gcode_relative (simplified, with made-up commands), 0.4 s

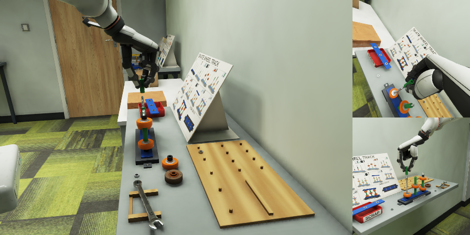R 603 25 1007, 5 0 -100, 98 18 5, 4, tips 22 53 176, 34 79 178, 8 76 177, -15 61 79, -31 59 72. Base. Camera 313 -785 1192, 43 83 -35, 88 -47 -2

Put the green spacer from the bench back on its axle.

G91 G1 X-0.6 Y-0.3 Z-4.4 A0.0 B0.0 C0.0 S0.0
